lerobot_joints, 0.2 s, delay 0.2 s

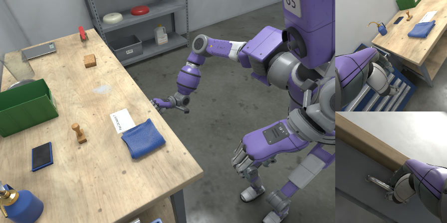R joints 96 82 -117 94 90 68 -8, 523 -424 52, 91 12 -40, 40 5 91, 8, tips 15 33 124, 21 57 125, 4 55 125, -13 58 122. L joints 151 56 -78 122 95 -83 46, 450 127 326, 0 0 -100, -91 42 0, 38, tips 15 -20 124, 21 -73 125, 4 -73 125, -12 -74 122. Torso joints 299. Camera 715 290 767, -28 -67 -69, -88 47 -10
{"right_j1.pos": 95.7, "right_j2.pos": 81.6, "right_j3.pos": -116.6, "right_j4.pos": 94.0, "right_j5.pos": 90.2, "right_j6.pos": 68.2, "right_j7.pos": -7.6, "right_grip.pos": 9, "right_thumb_x.pos": 15.5, "right_thumb_y.pos": 32.6, "right_thumb_z.pos": 124.3, "right_index_x.pos": 20.8, "right_index_y.pos": 57.2, "right_index_z.pos": 125.4, "right_middle_x.pos": 4.2, "right_middle_y.pos": 54.8, "right_middle_z.pos": 125.2, "right_ring_x.pos": -12.7, "right_ring_y.pos": 57.9, "right_ring_z.pos": 121.7, "left_j1.pos": 151.1, "left_j2.pos": 55.7, "left_j3.pos": -78.3, "left_j4.pos": 122.3, "left_j5.pos": 95.1, "left_j6.pos": -83.3, "left_j7.pos": 45.6, "left_grip.pos": 40, "left_thumb_x.pos": 14.7, "left_thumb_y.pos": -19.9, "left_thumb_z.pos": 124.2, "left_index_x.pos": 20.8, "left_index_y.pos": -73.3, "left_index_z.pos": 125.3, "left_middle_x.pos": 3.8, "left_middle_y.pos": -73.4, "left_middle_z.pos": 125.3, "left_ring_x.pos": -12.5, "left_ring_y.pos": -73.8, "left_ring_z.pos": 121.7, "t1.pos": 299.5}

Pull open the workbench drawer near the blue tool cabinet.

{"right_j1.pos": 95.7, "right_j2.pos": 81.6, "right_j3.pos": -116.6, "right_j4.pos": 94.0, "right_j5.pos": 90.2, "right_j6.pos": 68.2, "right_j7.pos": -7.5, "right_grip.pos": 0, "right_thumb_x.pos": 14.5, "right_thumb_y.pos": 40.1, "right_thumb_z.pos": 124.4, "right_index_x.pos": 20.8, "right_index_y.pos": 50.5, "right_index_z.pos": 125.6, "right_middle_x.pos": 4.2, "right_middle_y.pos": 50.9, "right_middle_z.pos": 125.2, "right_ring_x.pos": -12.7, "right_ring_y.pos": 51.3, "right_ring_z.pos": 121.7, "left_j1.pos": 151.1, "left_j2.pos": 55.7, "left_j3.pos": -78.3, "left_j4.pos": 122.3, "left_j5.pos": 95.1, "left_j6.pos": -83.3, "left_j7.pos": 45.6, "left_grip.pos": 40, "left_thumb_x.pos": 14.7, "left_thumb_y.pos": -20.0, "left_thumb_z.pos": 124.3, "left_index_x.pos": 20.8, "left_index_y.pos": -73.1, "left_index_z.pos": 125.9, "left_middle_x.pos": 3.8, "left_middle_y.pos": -72.9, "left_middle_z.pos": 125.3, "left_ring_x.pos": -12.5, "left_ring_y.pos": -73.5, "left_ring_z.pos": 121.9, "t1.pos": 299.5}
